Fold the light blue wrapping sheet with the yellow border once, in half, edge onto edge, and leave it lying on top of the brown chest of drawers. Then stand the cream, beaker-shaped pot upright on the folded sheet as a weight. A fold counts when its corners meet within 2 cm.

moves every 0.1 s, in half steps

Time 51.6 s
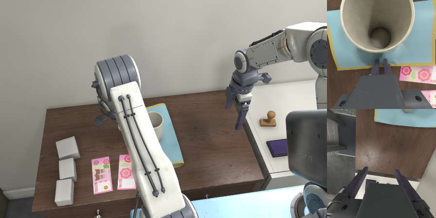C550 R558695403500600500479500598079e577582352 L471735410523597505523499403011e472614367

L486504496496500518500
L488506498495500522500
L492510499495500522500
L492512499495500520500
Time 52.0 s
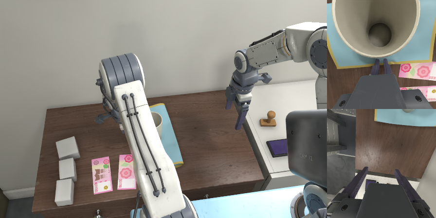C550 R558695403500600500479500598079e577582352 L469736409513599503523500403011e475613368

L496510499496500514500
hold
hold
L498504500
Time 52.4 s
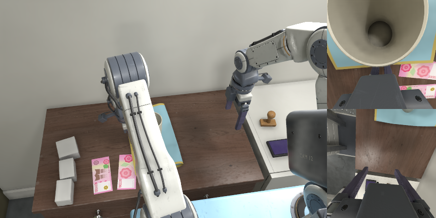C550 R558695403500600500479500598079e577582352 L469736410507600501523500403011e477613369

L498488500
L498466500
L494436499503500496500
L488410496503500492500
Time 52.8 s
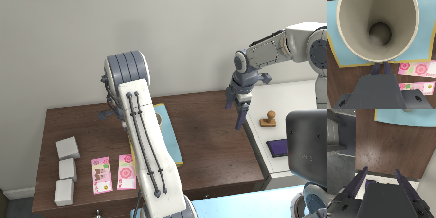C550 R558695403500600500479500598079e577582352 L469734410507600501523500403011e478610367

L479396493504500488500
L471394494502500486500
L467406492502500486500
L471422494502500488500
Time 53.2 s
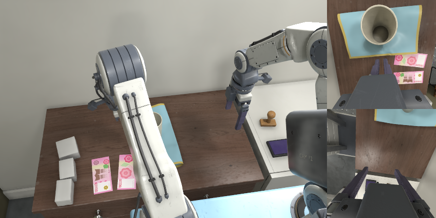C550 R558695403500600500479500598079e577582352 L465716409513599503523500403011e476601359

L478450495
hold
hold
L498500500
